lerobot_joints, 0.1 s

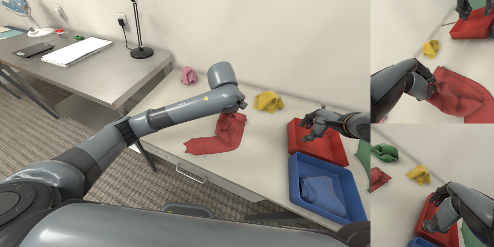R joints 110 134 -115 130 -114 54 -133, 431 -407 934, 8 -3 -100, 92 -37 8, 47, tips 17 15 123, 26 78 124, 6 78 124, -15 79 121. L joints 56 16 -52 106 38 -84 35, 515 -146 919, 0 0 -100, -70 71 0, 0, tips 17 -46 121, 25 -60 125, 6 -58 124, -13 -52 121. Torso joints 567. Base. Head 6 52. Camera 125 8 1315, 61 6 -79, 10 -99 0
{"right_j1.pos": 109.7, "right_j2.pos": 134.3, "right_j3.pos": -114.7, "right_j4.pos": 130.5, "right_j5.pos": -114.0, "right_j6.pos": 54.1, "right_j7.pos": -132.7, "right_grip.pos": 49, "right_thumb_x.pos": 16.6, "right_thumb_y.pos": 14.8, "right_thumb_z.pos": 123.4, "right_index_x.pos": 26.4, "right_index_y.pos": 78.4, "right_index_z.pos": 124.4, "right_middle_x.pos": 5.6, "right_middle_y.pos": 78.1, "right_middle_z.pos": 124.4, "right_ring_x.pos": -15.4, "right_ring_y.pos": 78.7, "right_ring_z.pos": 120.8, "left_j1.pos": 55.8, "left_j2.pos": 16.3, "left_j3.pos": -51.8, "left_j4.pos": 105.6, "left_j5.pos": 38.4, "left_j6.pos": -83.6, "left_j7.pos": 34.8, "left_grip.pos": 0, "left_thumb_x.pos": 17.2, "left_thumb_y.pos": -46.1, "left_thumb_z.pos": 120.5, "left_index_x.pos": 24.7, "left_index_y.pos": -60.4, "left_index_z.pos": 125.1, "left_middle_x.pos": 5.6, "left_middle_y.pos": -58.0, "left_middle_z.pos": 124.5, "left_ring_x.pos": -13.0, "left_ring_y.pos": -52.2, "left_ring_z.pos": 121.0, "t1.pos": 567.1, "forward.pos": 0.0, "left.pos": 0.0, "turn_left.pos": 0.0, "pan.pos": 6.0, "tilt.pos": 52.0}

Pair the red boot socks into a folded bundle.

{"right_j1.pos": 109.7, "right_j2.pos": 134.4, "right_j3.pos": -114.7, "right_j4.pos": 130.5, "right_j5.pos": -113.9, "right_j6.pos": 54.0, "right_j7.pos": -132.7, "right_grip.pos": 49, "right_thumb_x.pos": 16.7, "right_thumb_y.pos": 14.9, "right_thumb_z.pos": 123.5, "right_index_x.pos": 26.2, "right_index_y.pos": 78.5, "right_index_z.pos": 124.4, "right_middle_x.pos": 5.6, "right_middle_y.pos": 78.1, "right_middle_z.pos": 124.4, "right_ring_x.pos": -15.3, "right_ring_y.pos": 78.2, "right_ring_z.pos": 120.8, "left_j1.pos": 57.6, "left_j2.pos": 13.0, "left_j3.pos": -53.2, "left_j4.pos": 100.1, "left_j5.pos": 35.2, "left_j6.pos": -83.2, "left_j7.pos": 39.0, "left_grip.pos": 0, "left_thumb_x.pos": 21.9, "left_thumb_y.pos": -71.8, "left_thumb_z.pos": 106.4, "left_index_x.pos": 22.7, "left_index_y.pos": -37.8, "left_index_z.pos": 115.3, "left_middle_x.pos": 5.6, "left_middle_y.pos": -46.9, "left_middle_z.pos": 119.2, "left_ring_x.pos": -13.2, "left_ring_y.pos": -52.7, "left_ring_z.pos": 121.1, "t1.pos": 567.1, "forward.pos": 0.0, "left.pos": 0.0, "turn_left.pos": 0.0, "pan.pos": 5.9, "tilt.pos": 52.0}
